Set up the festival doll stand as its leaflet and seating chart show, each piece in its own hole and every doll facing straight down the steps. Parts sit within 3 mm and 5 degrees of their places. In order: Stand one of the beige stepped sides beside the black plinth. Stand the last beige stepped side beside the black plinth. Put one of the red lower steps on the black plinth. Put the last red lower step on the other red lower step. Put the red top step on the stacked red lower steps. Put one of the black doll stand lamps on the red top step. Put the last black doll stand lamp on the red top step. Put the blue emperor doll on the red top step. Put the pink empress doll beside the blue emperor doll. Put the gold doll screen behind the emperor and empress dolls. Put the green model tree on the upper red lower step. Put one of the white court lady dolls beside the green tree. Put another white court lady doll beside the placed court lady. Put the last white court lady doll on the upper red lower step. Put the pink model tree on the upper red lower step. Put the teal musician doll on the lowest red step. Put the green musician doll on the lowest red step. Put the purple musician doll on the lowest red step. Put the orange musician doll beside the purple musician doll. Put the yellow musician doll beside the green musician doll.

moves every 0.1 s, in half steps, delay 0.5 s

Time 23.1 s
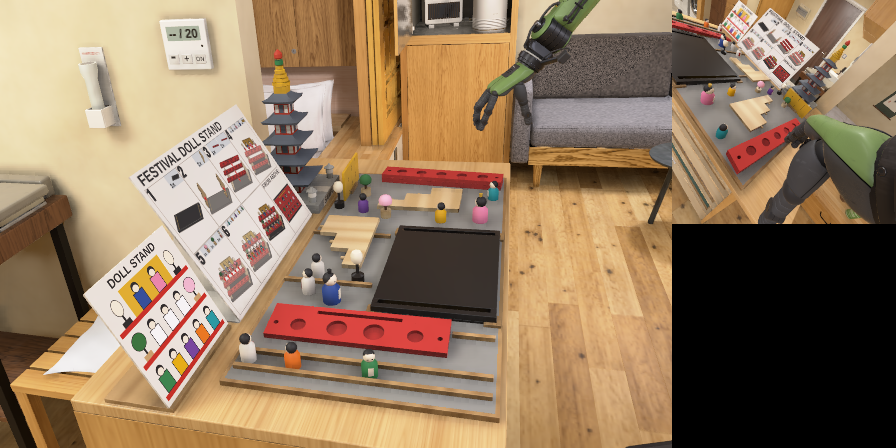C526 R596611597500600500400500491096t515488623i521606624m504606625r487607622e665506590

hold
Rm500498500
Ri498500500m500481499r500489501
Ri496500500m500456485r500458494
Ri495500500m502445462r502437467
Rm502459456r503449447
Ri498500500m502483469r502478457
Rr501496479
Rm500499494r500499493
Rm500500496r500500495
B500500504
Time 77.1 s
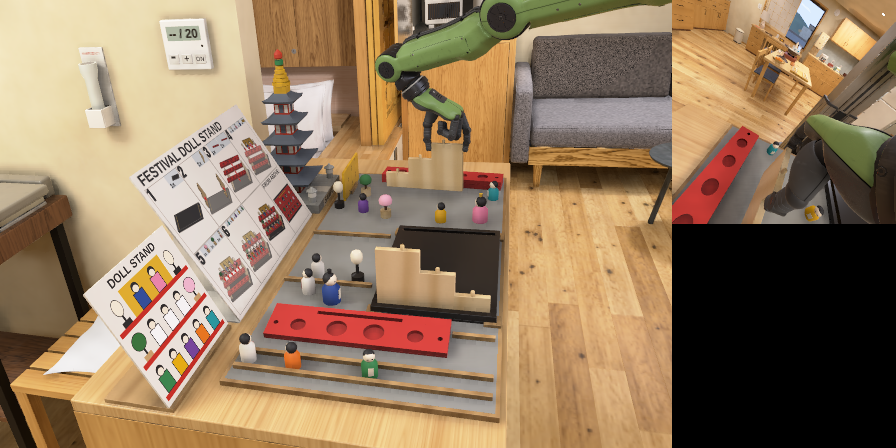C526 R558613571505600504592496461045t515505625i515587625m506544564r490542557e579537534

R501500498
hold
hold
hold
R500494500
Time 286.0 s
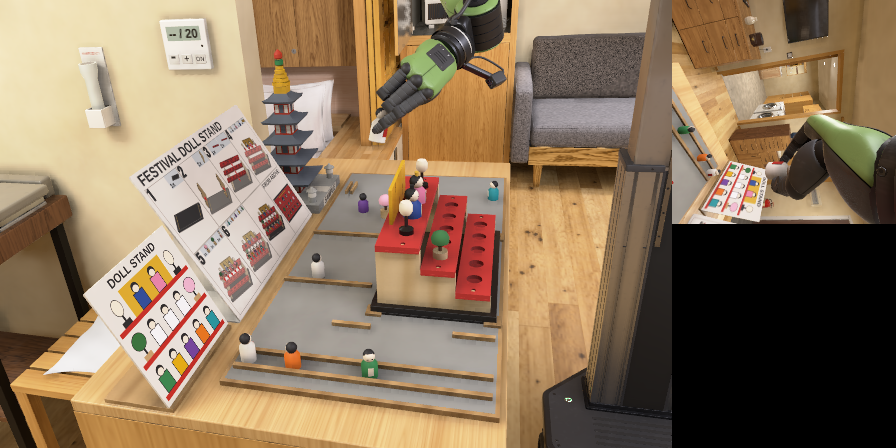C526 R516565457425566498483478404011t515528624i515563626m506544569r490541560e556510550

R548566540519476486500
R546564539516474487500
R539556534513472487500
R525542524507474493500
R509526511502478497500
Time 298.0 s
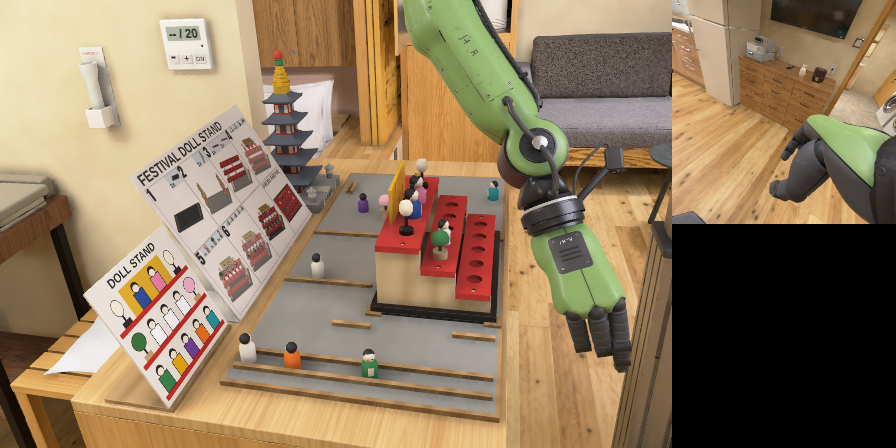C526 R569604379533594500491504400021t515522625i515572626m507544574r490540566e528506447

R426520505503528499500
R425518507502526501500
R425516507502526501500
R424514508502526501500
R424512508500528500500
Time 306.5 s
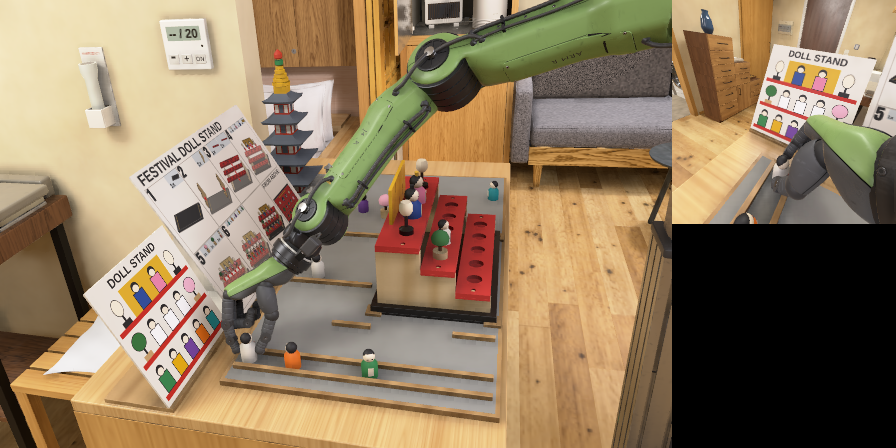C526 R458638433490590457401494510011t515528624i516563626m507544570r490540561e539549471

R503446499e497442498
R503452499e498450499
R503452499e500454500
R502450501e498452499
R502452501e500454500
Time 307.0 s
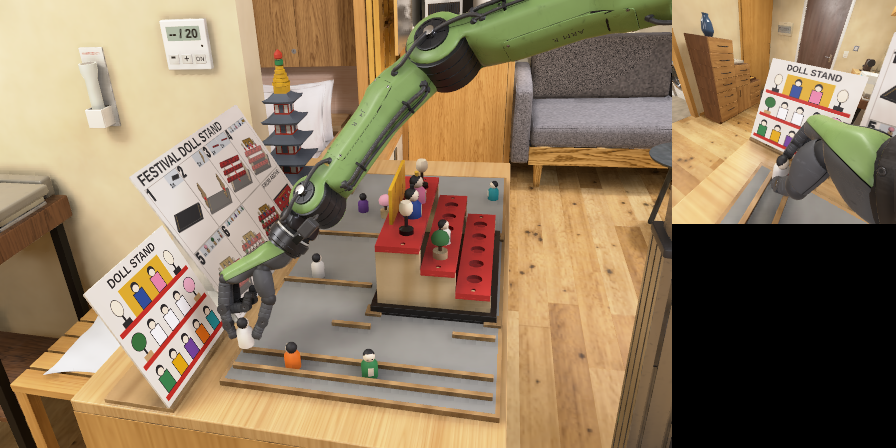C526 R458628432491590458401495510011t515528624i516563626m507544569r490541560e538539471

R502462501e506468502
R503478499e508484503
hold
hold
hold
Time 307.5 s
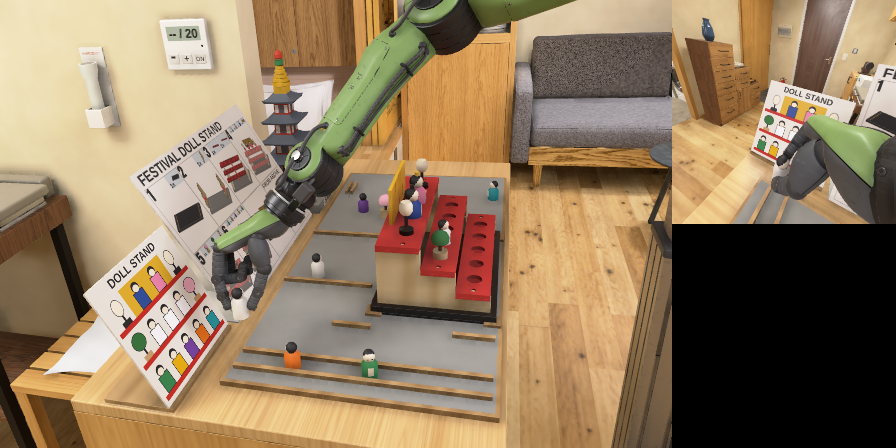C526 R458615432491590458401495510011t515528624i516563626m507544569r490541560e538526471

hold
hold
R521516490500508500500
R545532480501516498500
R574544471499526497500
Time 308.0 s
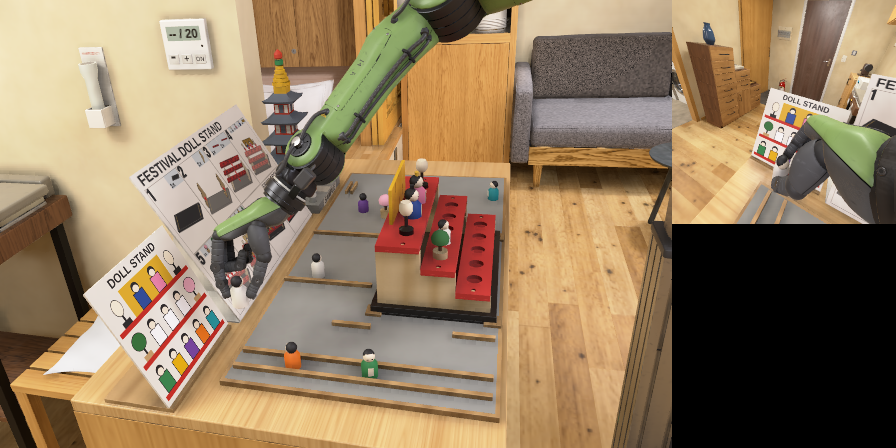C526 R458613432490590457401494510011t515528624i516563626m507544569r490541560e539524471

R593540464499532497500
R610530464498534499500
R618514469498534499500
R625502474500534500500
R628492479500534500500
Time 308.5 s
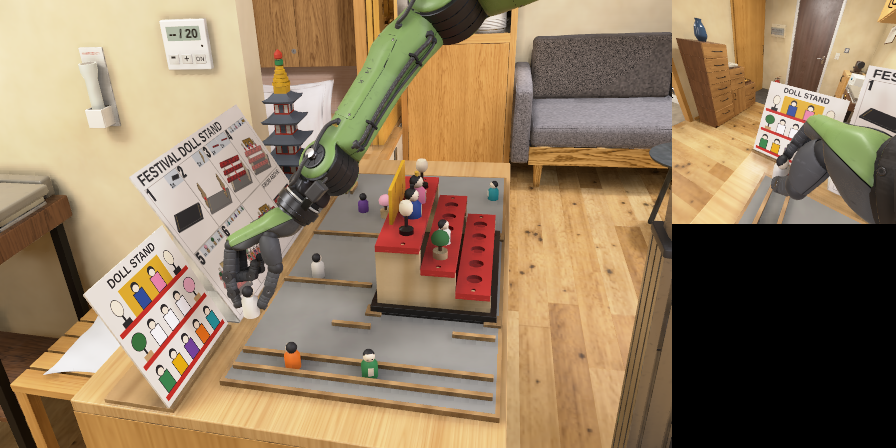C526 R466618429487590459402495520011t515528624i516563626m507544569r490541560e541526473

R628478486500534500500
R626464497500534500500
R623450505502532501500t501505499
R617440510502532501500
R605436516503530502500
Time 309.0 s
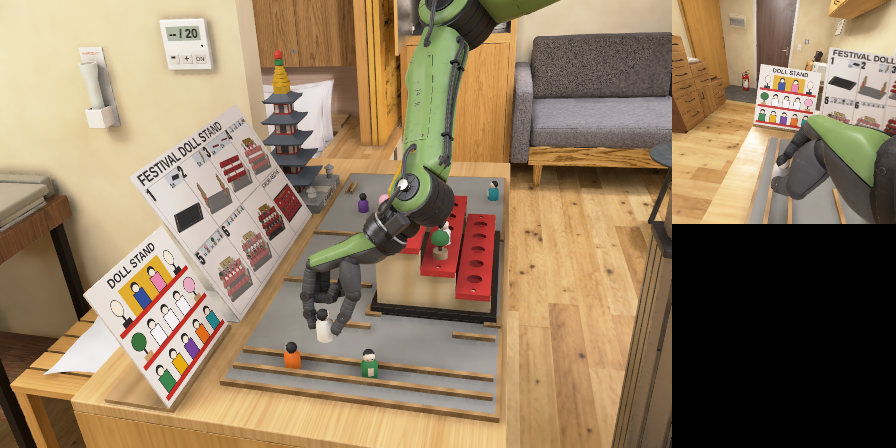C526 R496621421475590464413496549011t515528624i516563626m507544569r490541560e546531478

R591436523503526502500
R571446524502520501500
R550460520502514501500
R525478510502508501500
R508492503
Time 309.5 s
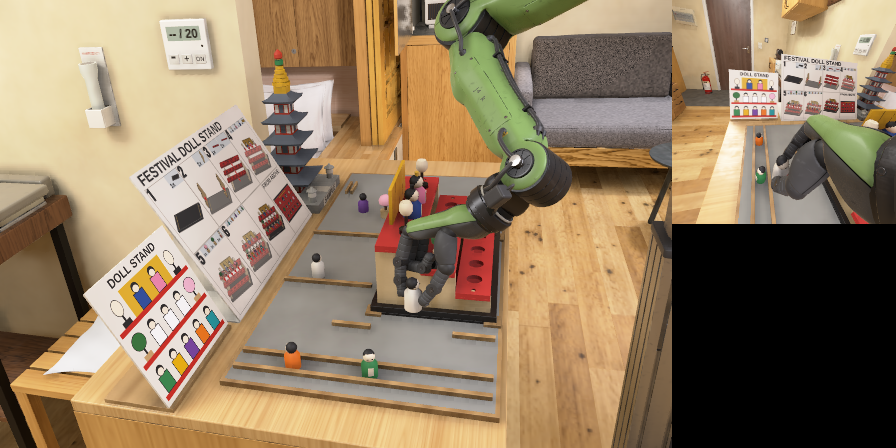C526 R524609422465589472429494570011t516528624i516563626m507544569r490541560e551536482

hold
hold
hold
B500500501
B501500511
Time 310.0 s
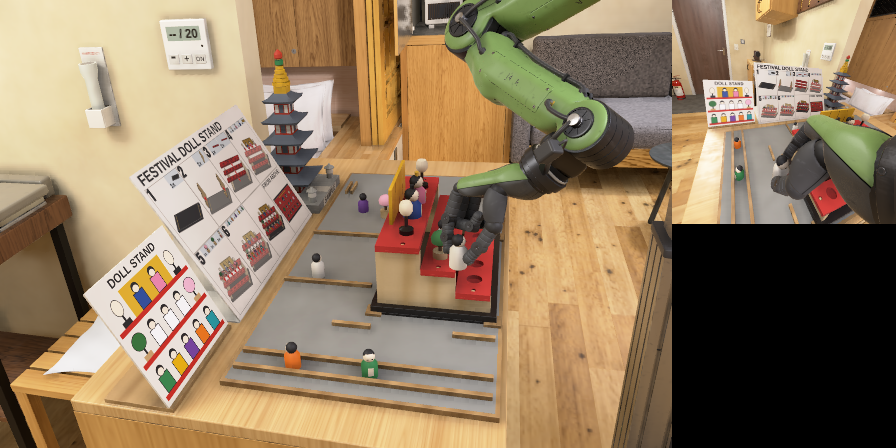C526 R537599427461589478439493579011t516528624i516563626m507544569r490541560e555539484

B503500528
R501500496 B506500547
B507500557
B507500559
B506500551
R501500503500500500500 B504500535
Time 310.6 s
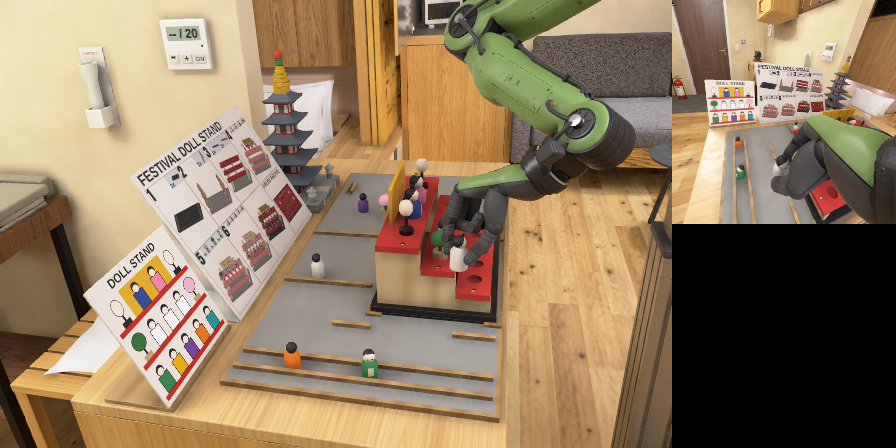C526 R537599423462589477437493577011t516528624i516563626m507544569r490541560e554539481

R501500506
B500500495
B500500480
B500500467
R499500502 B500500456
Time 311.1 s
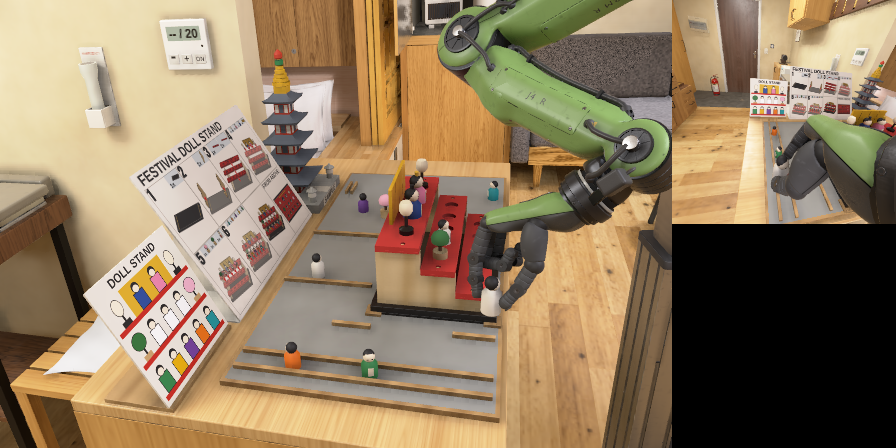C526 R542599398466590471424493565011t516528624i516563626m507544569r490541560e549539461

R501500503 B500500445
B500500437
R501498503500502500500 B500500429
B500500424
B500500420
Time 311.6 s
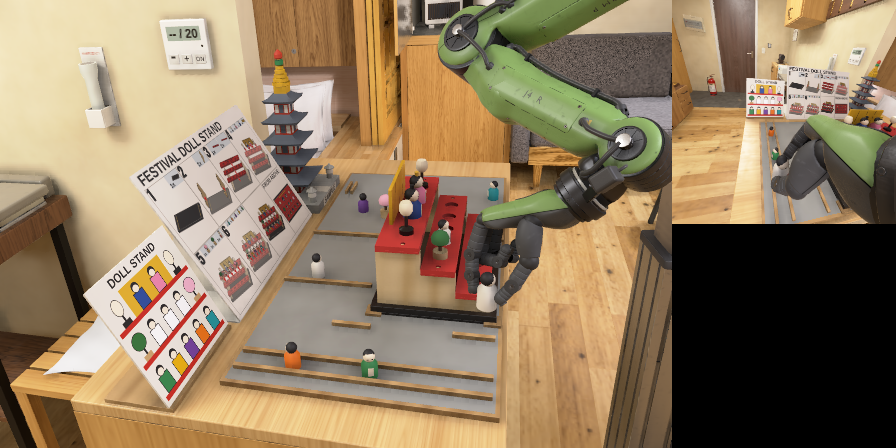C526 R540599406464590473429493570011t516528624i516563626m507544569r490541560e550539466

B500500419
R502500501 B500500419
B500500421
B500500425
B500500432
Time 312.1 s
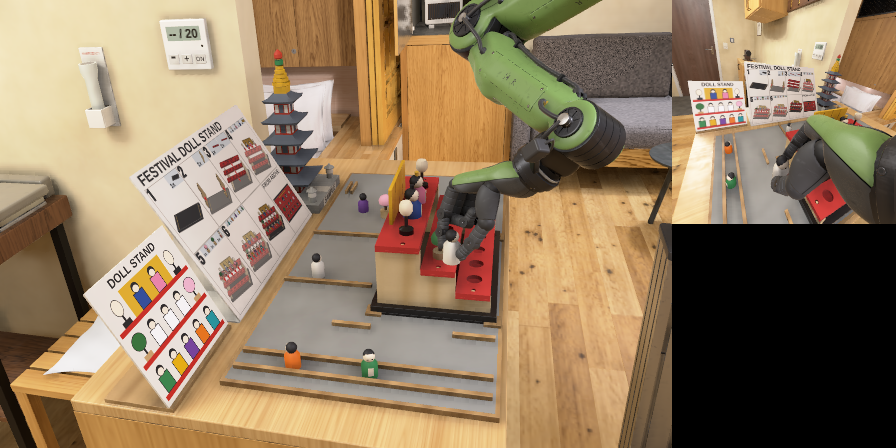C526 R535599438459590484450492586011t516528624i516563626m507544569r490541560e561539492

B500500440
R499498497 B500500449
B500500460
B500500473
R498500499 B500500485
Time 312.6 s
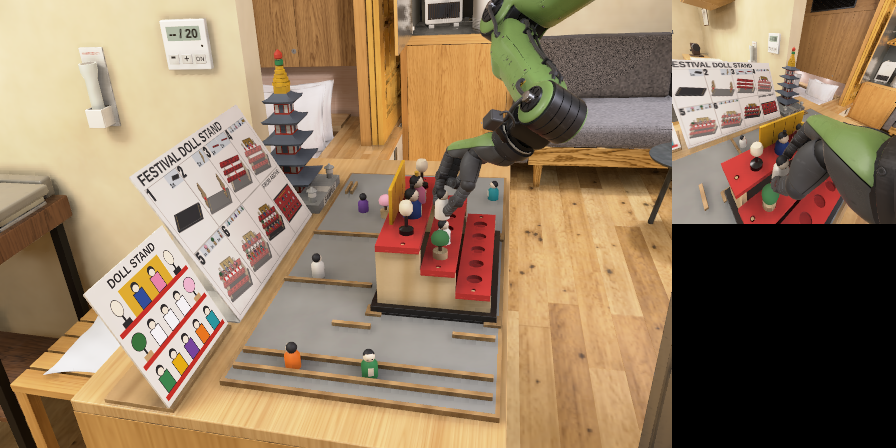C526 R540599471456590495475493597011t516528624i516563626m507544569r490541560e579539517

R498500496
hold
hold
hold
hold
